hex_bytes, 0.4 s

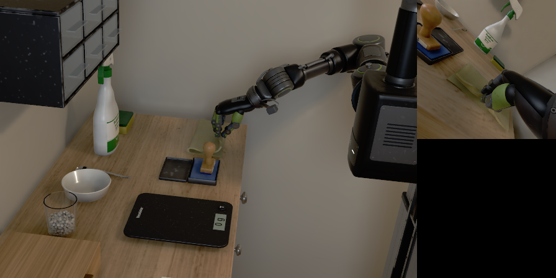R 84 682 1426, -17 99 3, -98 -17 14, 1, tips 17 45 111, 25 62 113, 6 62 114, -11 61 112, -27 61 99. Camera 713, 3 44 90, 100 -6 0

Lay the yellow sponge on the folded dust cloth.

800800800800800800C267F97B181180181680780082780580082C7FF806827801
